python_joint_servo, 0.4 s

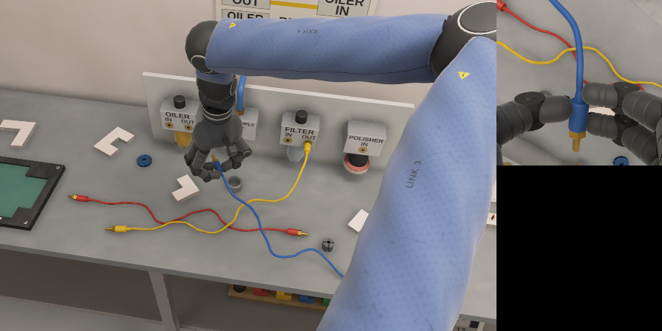R joints 110 22 -115 104 -70 14 48, 744 -46 1091, -1 0 -100, -52 85 0, 8, tips 0 -17 158, 15 11 159, -15 16 159. Torso joints 812. Base. Camera 77 -196 1883, 66 8 -75, 16 -99 3
arm.servo_j([1.921, 0.392, -2.001, 1.811, -1.216, 0.246, 0.842])
arm.gripper.move(0.008)
arm.move_thumb(0.000, -0.017, 0.158)
arm.move_index(0.015, 0.011, 0.159)
arm.move_middle(-0.015, 0.016, 0.159)
torso.move(0.812)
base.move(0.000, 0.000, 0.000)

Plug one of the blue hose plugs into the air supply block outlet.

arm.servo_j([1.845, 0.355, -2.024, 1.621, -1.207, 0.231, 1.016])
arm.gripper.move(0.000)
arm.move_thumb(0.000, 0.003, 0.144)
arm.move_index(0.015, -0.006, 0.150)
arm.move_middle(-0.015, -0.003, 0.149)
